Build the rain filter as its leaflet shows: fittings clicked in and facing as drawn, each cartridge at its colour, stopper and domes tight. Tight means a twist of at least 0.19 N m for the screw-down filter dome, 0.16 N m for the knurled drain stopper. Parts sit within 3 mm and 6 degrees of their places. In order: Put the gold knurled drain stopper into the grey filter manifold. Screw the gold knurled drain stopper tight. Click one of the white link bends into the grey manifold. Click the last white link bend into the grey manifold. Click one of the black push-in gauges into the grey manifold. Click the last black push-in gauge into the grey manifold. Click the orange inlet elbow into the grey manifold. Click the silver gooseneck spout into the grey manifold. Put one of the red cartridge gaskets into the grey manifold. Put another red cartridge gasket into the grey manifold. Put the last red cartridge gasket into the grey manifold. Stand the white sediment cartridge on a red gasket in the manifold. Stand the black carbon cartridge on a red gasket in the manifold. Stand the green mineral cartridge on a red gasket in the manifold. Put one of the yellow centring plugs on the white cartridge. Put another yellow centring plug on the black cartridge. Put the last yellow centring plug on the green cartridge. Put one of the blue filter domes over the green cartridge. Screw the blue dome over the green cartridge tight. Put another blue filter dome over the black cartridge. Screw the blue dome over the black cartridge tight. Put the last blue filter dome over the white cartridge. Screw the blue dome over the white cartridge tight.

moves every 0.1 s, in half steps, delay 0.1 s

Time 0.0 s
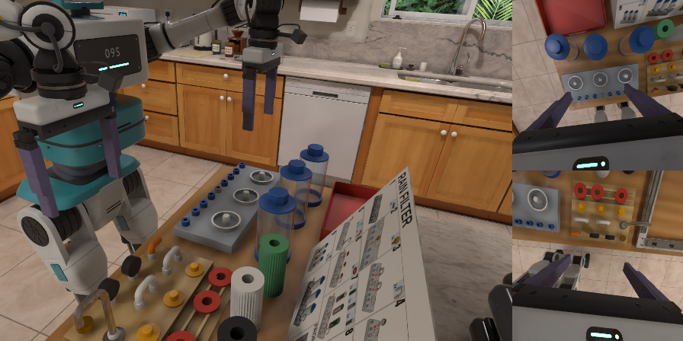C528 R432581370500600500463500407128e364504339 L506569444500600500463500407128e488510516

hold
R500494500 L500494500
R500484500e500484500 L500484500e500484500
R500474500e500470500 L500472500e500472500
R500474500e502470499 L500474500e500472500
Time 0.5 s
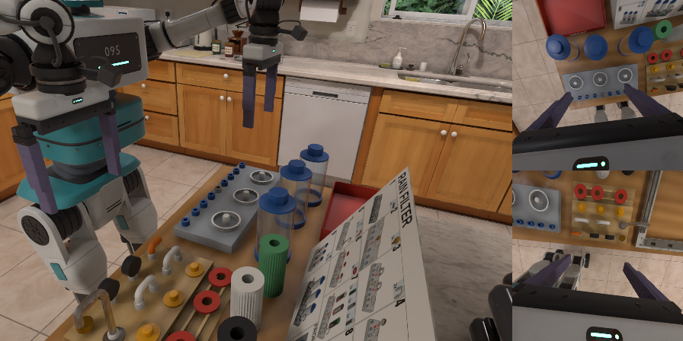C528 R432578370500600500463500407128e364502339 L507567443500600500463500407128e487508516

R500486500e502484499 L500488500e500484500
Le500496500
L500500500
hold
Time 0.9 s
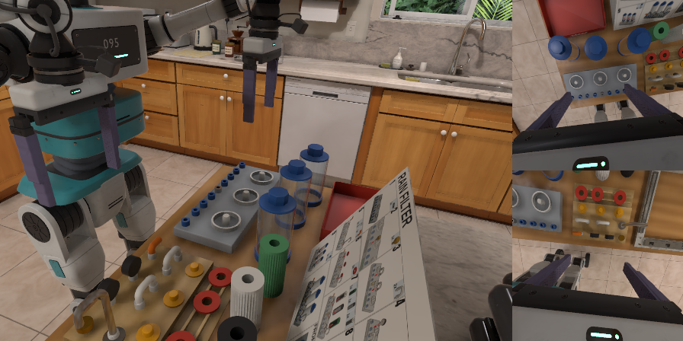C528 R432576370500600500463500407128e364498339 L507564444500600500463500407128e488504516

hold
hold
B498500506
B495500518
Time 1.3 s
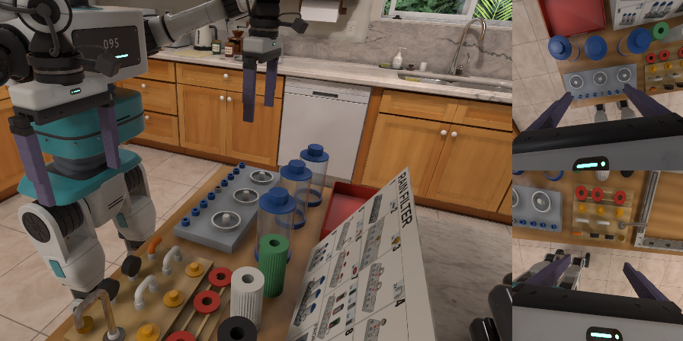C528 R432576370500600500464500407128e364499339 L506564444500600500464500407128e487505517

B491500532
R500498503 L500500503 B487499545
L500500503 B484499556
R501500502 B481499565
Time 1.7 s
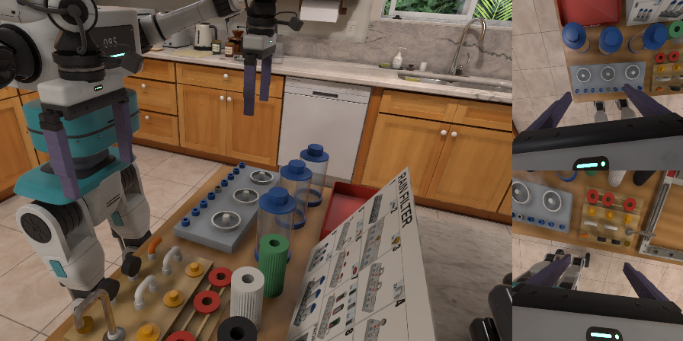C528 R438576377500600500474500404128e372499339 L504564459500600500474500403128e479505526

L500500503 B480499570
B479499572
B480499572
B481499568
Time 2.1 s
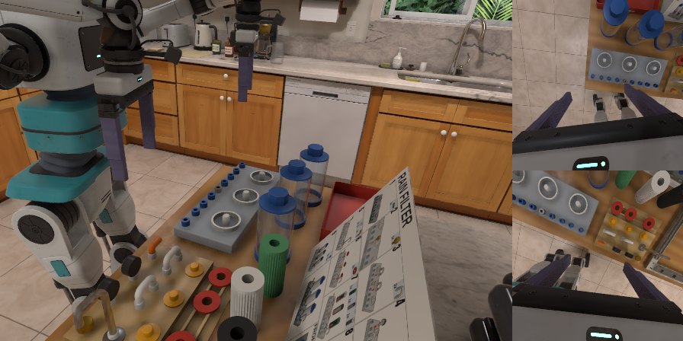C528 R448576394500600500495500400128e391498342 L495564488500600500495500400128e457505548

B483499560
B485499550
R499500498 L500498497 B489499539
B493499526
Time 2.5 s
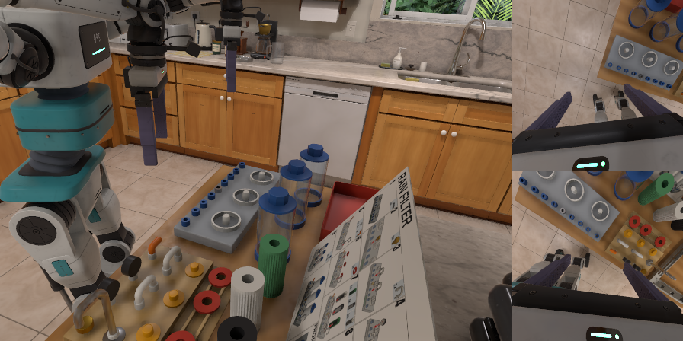C528 R453576410500600500513500401128e409498349 L482564511500600500514500401128e430505564

B497500511
R500502497 L503502497
hold
hold
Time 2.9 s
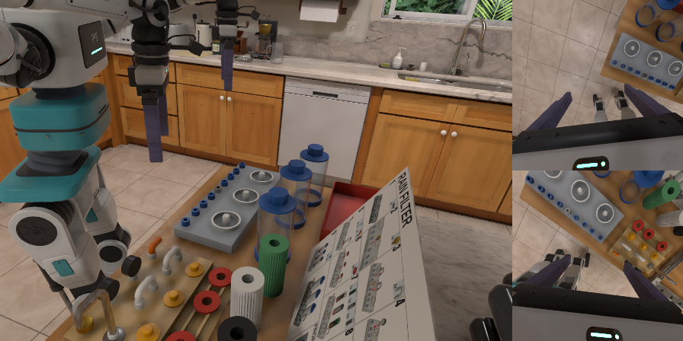C528 R453576411500600500515500401128e411498350 L480564512500600500515500401128e427505565

hold
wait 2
R502498496500498500500
R504496489499496498500
R504496483497496497500e489498496
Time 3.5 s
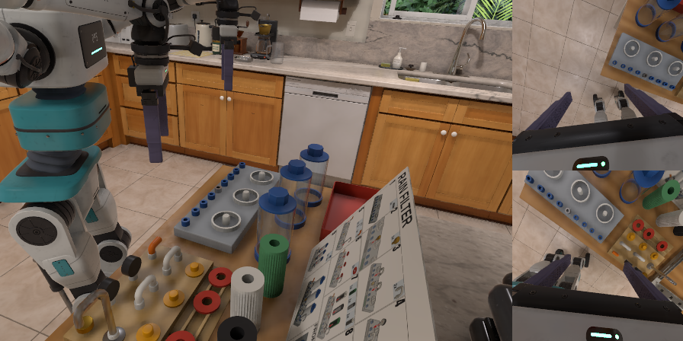C528 R453576410500600500516500401128e410499349 L480564512500600500515500401128e427505565

R506494479497494497500e485494497
R507492475497492497500e482496494
R509490468497492497500e479498494
R508488464495490497500e477500491
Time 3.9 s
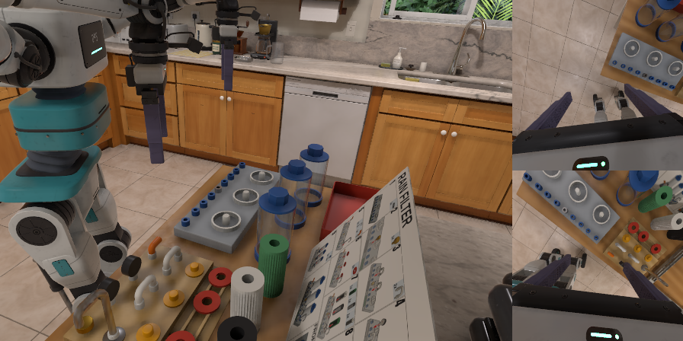C528 R454574406502600499520498402128e407499348 L480564512500600500515500401128e427505565

R507488459495488497500e474502491
R507486457495486497500e472502490
R508486454495484497500e470504489
R506488452495484497500e470506489
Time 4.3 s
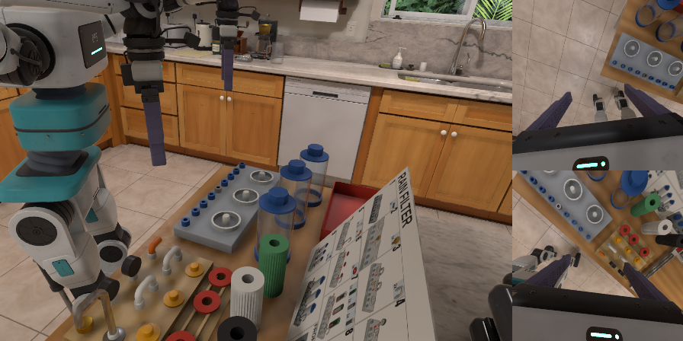C528 R456572397505600496529495404128e401500346 L480564512500600500515500401128e427505565

R502488451496482498500e465510488
R501488449496480498500e465512488
R498490449496478498500e465514488
R495492449496476501500e468516488
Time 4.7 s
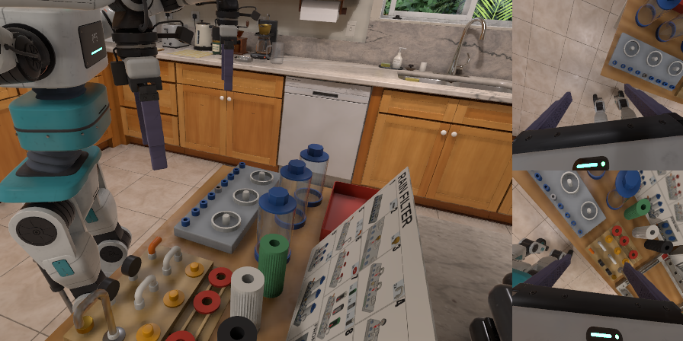C528 R457569387508600494542492410128e394502343 L480564512500600500515500401128e427505565

R495496451496476501500e471520488
R493498453497474500500
R492500457498472501500e474528488
R492504460497470503500e480530489
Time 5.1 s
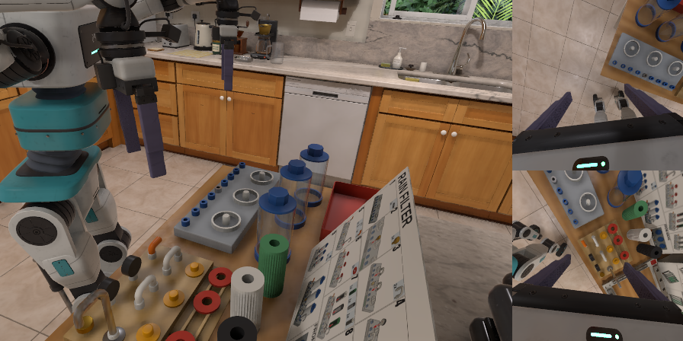C528 R456568376509599495559490420128e386508340 L480564512500600500515500401128e427505565

R493506464498468504500e485534489
R491508468500466503500e486538491
R492510472500466503500e489538491
R493512477500464503500e493536492
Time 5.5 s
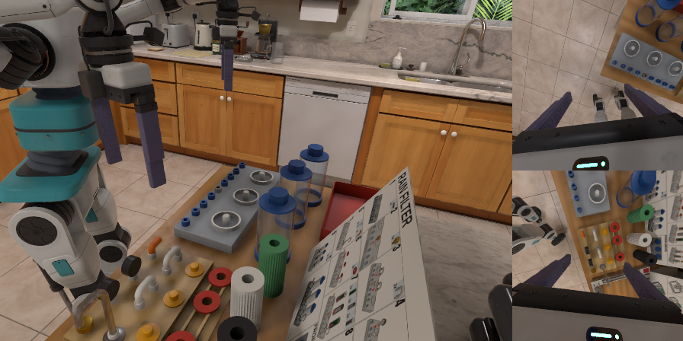C528 R454569368508600497577491436128e382515338 L480564512500600500515500401128e427505565

R496512480500462503500e500534494
R497512484500462503500e503534495
R497512487501462504500e506534495
R499512487500462503500e507532496
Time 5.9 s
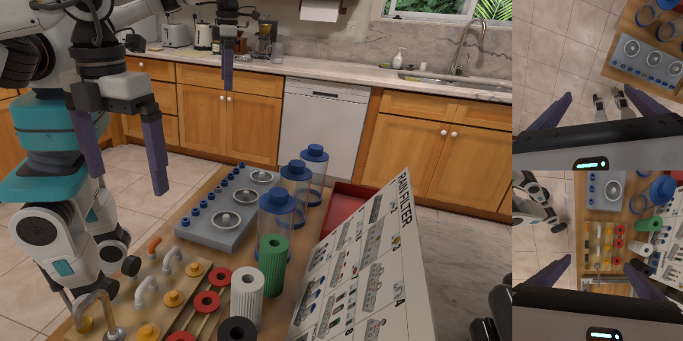C528 R453571364507600500592494461128e381523336 L480564512500600500515500401128e427505565

R501512492500462503500e511526498
R502510493500464503500e511522498
R503508495500464503500e514520498
R502508496498466501500e511520498
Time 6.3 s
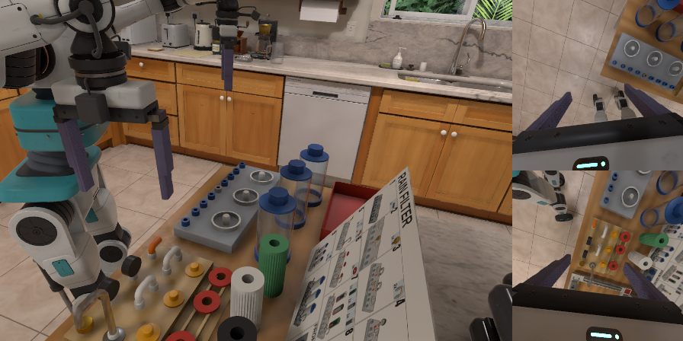C528 R453574362504600502599496488128e383529335 L480564512500600500515500401128e427505565

R505506496498468501500e511518498
R505504496497470503500
R503502497497472503500e514510498
R503502497498474501500
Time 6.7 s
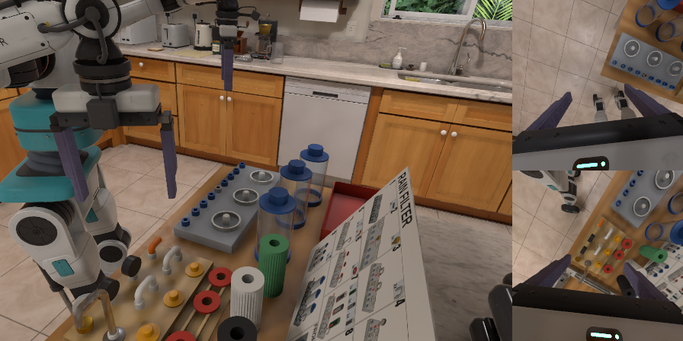C528 R454575361502600502599498514128e386532335 L480564512500600500515500401128e427505565

R503502497498476501500e511510501 Le500498500
R503502497498480501500
R504500499498484501500
R502500499498486501500
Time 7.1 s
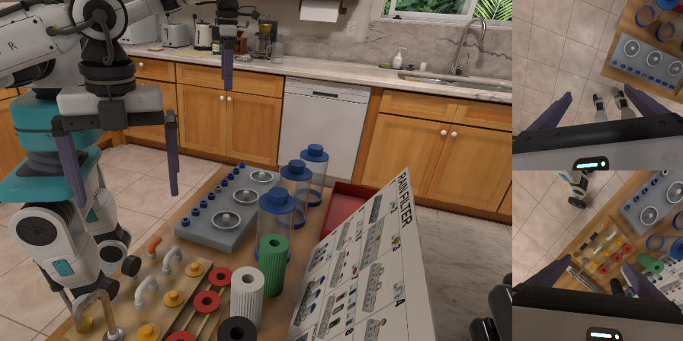C528 R455576360501600501594499533128e388534335 L480564512500600500515500401128e427505565

R502498499500490500500e506508500 Le500500500
R502500499500494500500
R502500499500496500500
hold
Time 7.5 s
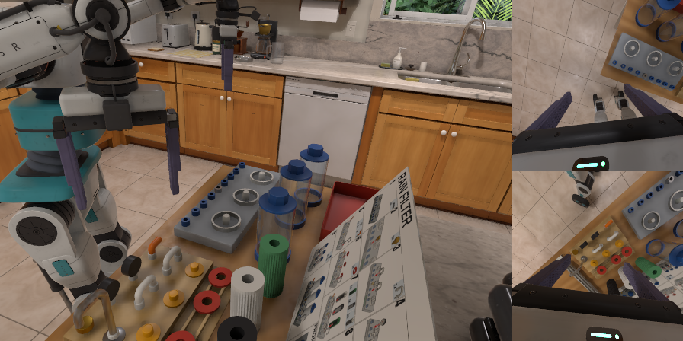C528 R455575360500600500592500539128e389535335 L480564512500600500515500401128e427505565

hold
R485500486500498500460 L494500521500496500500
R470500468500496500460 L488500547500494500500
R451510453500496500460 L479500571500490500500
